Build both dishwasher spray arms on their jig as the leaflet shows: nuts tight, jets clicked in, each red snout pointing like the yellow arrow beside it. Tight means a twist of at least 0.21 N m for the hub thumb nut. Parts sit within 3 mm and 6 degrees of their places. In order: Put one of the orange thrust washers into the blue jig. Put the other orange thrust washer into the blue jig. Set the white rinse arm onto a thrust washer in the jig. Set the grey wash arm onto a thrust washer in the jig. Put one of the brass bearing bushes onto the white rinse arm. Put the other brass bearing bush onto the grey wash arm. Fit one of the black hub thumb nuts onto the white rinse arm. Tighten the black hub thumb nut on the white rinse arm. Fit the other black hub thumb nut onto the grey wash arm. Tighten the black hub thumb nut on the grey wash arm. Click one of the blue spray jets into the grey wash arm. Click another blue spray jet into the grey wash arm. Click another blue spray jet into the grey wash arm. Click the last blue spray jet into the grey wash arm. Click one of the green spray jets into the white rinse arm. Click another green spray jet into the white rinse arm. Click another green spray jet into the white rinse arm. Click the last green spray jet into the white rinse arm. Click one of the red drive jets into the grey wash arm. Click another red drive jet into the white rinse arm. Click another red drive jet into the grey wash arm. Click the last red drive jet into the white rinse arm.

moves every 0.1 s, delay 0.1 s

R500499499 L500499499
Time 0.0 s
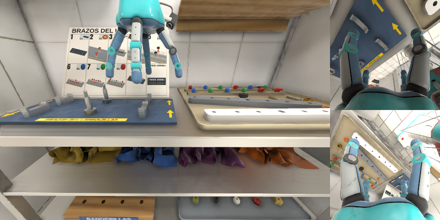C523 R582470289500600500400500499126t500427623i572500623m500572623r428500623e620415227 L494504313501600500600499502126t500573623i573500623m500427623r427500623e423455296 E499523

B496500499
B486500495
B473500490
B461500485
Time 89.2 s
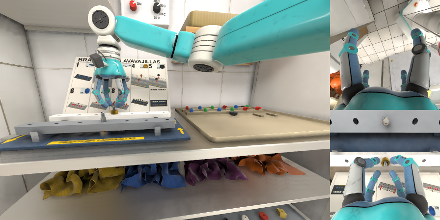C512 R464513337501600499421501561035t500476623i524500623m500524623r476500623e534476333 L403499225500600500583500557126t500573623i573500623m500427623r427500623e380455157 E466512

R508495501499499503500t500496500i504500500m500504500r496500500e512496505
R517494502498497506500e527494510
R529495501500493510500i503500500m500503500e545499514
R540496500503489513500
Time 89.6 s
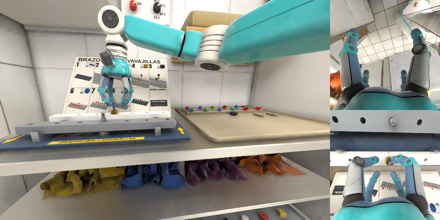C512 R470512338492600498418495556041t500473623i527500623m500527623r473500623e545474337 L403499226500600501583500557126t500573623i573500623m500427623r427500623e380455157 E466512

R549497499507486516500
R554498499511484517500e579512502
R555500501513483515500e582511493
R554502505514484513500e580505484
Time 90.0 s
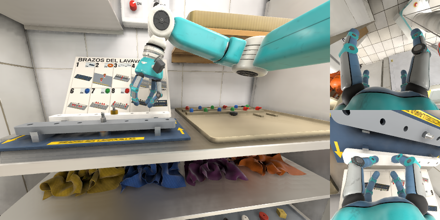C512 R492512338468594507412467533042t500472623i528500623m500528623r472500623e579480338 L403500226500600501582500557126t500573623i573500623m500427623r427500623e380455156 E466512

R552504512515485510500e577498476
R549505519515487507500e566489470
R546504527515488504500
R542505531513488501500
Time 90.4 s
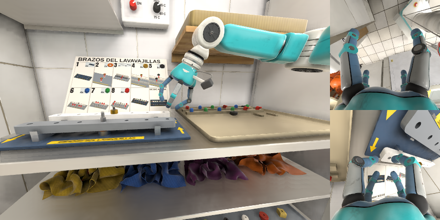C512 R513514347454587520412452506042t500472623i528500623m500528623r472500623e609475326 L403499226500600501582500557126t500573623i573500623m500427623r427500623e380455157 E466512

R539505536512489498500
R536504539512490497500
R535502541512491495500
R535501541511493494500
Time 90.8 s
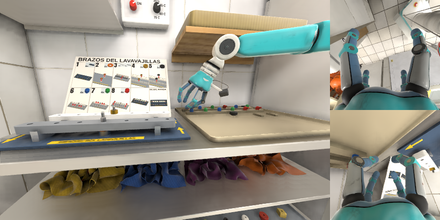C512 R530516364454584528411457483042t500472623i528500623m500528623r472500623e619468317 L403499226500600501582500557126t500573623i573500623m500427623r427500623e380455157 E466512

R533500540509500493500
R533498541508507493500
R532496538507516495500
R531495536507524497500
